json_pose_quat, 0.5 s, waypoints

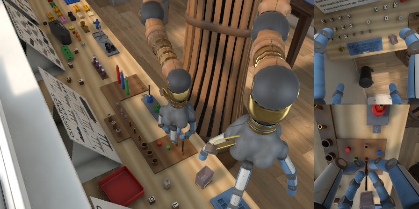R 611 75 78, 0 0 -100, -20 98 0, 22, tips 0 -20 179, 20 0 179, 0 21 179, -20 0 179. L 849 360 360, 0 0 -100, 0 -100 0, 195, tips 0 110 179, 110 0 179, 0 -110 179, -110 0 179. Camera 1302 361 1020, -61 -33 -72, -45 89 -2
{"right": {"position": [0.611, 0.075, 0.078], "rotation": [0.001, 0.098, -0.995, 0.001], "gripper": 0.022, "thumb": [0.000, -0.020, 0.179], "index": [0.020, 0.000, 0.179], "middle": [0.000, 0.021, 0.179], "ring": [-0.020, 0.000, 0.179]}, "left": {"position": [0.849, 0.360, 0.360], "rotation": [0.000, -1.000, 0.000, 0.001], "gripper": 0.195, "thumb": [0.000, 0.110, 0.179], "index": [0.110, 0.000, 0.179], "middle": [0.000, -0.110, 0.179], "ring": [-0.110, 0.000, 0.179]}}

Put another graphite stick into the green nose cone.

{"right": {"position": [0.611, 0.074, 0.075], "rotation": [0.000, 0.098, -0.995, 0.000], "gripper": 0.004, "thumb": [0.000, -0.011, 0.179], "index": [0.011, 0.000, 0.179], "middle": [0.000, 0.012, 0.179], "ring": [-0.012, 0.000, 0.179]}, "left": {"position": [0.849, 0.359, 0.360], "rotation": [0.001, -1.000, 0.000, 0.001]}}
